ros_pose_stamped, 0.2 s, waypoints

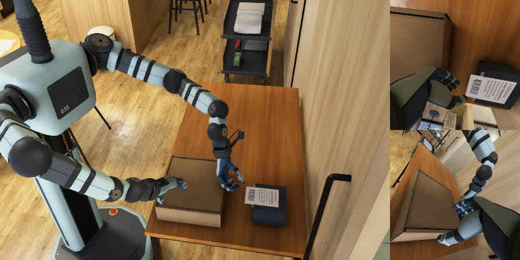R 501 -15 952, 6 24 -97, 28 93 25, 66, tips 12 0 105, 18 79 105, 3 79 105, -10 79 102. L 667 159 913, 85 -25 -47, 50 7 86, 27, tips 13 -19 104, 18 -59 106, 3 -59 105, -10 -60 102. Base. Camera 977 -616 1869, -40 65 -65, 87 50 -4
right_pose: {position: {x: 0.5014, y: -0.0151, z: 0.9524}, orientation: {x: 0.145, y: 0.981, z: 0.124, w: 0.014}}
right_gripper: {position: 0.0665}
right_thumb: {thumb_x: 0.0122, thumb_y: -0.0001, thumb_z: 0.1047}
right_index: {index_x: 0.0176, index_y: 0.0790, index_z: 0.1051}
right_middle: {middle_x: 0.0029, middle_y: 0.0789, middle_z: 0.1050}
right_ring: {ring_x: -0.0105, ring_y: 0.0791, ring_z: 0.1020}
left_pose: {position: {x: 0.6668, y: 0.1591, z: 0.9128}, orientation: {x: 0.630, y: 0.582, z: 0.263, w: 0.442}}
left_gripper: {position: 0.0270}
left_thumb: {thumb_x: 0.0130, thumb_y: -0.0195, thumb_z: 0.1044}
left_index: {index_x: 0.0178, index_y: -0.0592, index_z: 0.1055}
left_middle: {middle_x: 0.0034, middle_y: -0.0589, middle_z: 0.1050}
left_ring: {ring_x: -0.0104, ring_y: -0.0597, ring_z: 0.1020}
base: {forward: 0.0000, left: 0.0000, turn_left: 0.000}

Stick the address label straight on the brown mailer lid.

right_pose: {position: {x: 0.5013, y: -0.0151, z: 0.9524}, orientation: {x: 0.145, y: 0.981, z: 0.124, w: 0.014}}
right_gripper: {position: 0.0660}
right_thumb: {thumb_x: 0.0125, thumb_y: 0.0005, thumb_z: 0.1047}
right_index: {index_x: 0.0176, index_y: 0.0780, index_z: 0.1049}
right_middle: {middle_x: 0.0029, middle_y: 0.0790, middle_z: 0.1050}
right_ring: {ring_x: -0.0104, ring_y: 0.0789, ring_z: 0.1023}
left_pose: {position: {x: 0.6703, y: 0.1574, z: 0.9042}, orientation: {x: 0.604, y: 0.607, z: 0.258, w: 0.447}}
left_gripper: {position: 0.0274}
left_thumb: {thumb_x: 0.0130, thumb_y: -0.0196, thumb_z: 0.1044}
left_middle: {middle_x: 0.0034, middle_y: -0.0590, middle_z: 0.1050}
left_ring: {ring_x: -0.0106, ring_y: -0.0591, ring_z: 0.1023}
base: {forward: 0.0001, left: 0.0002, turn_left: 0.000}
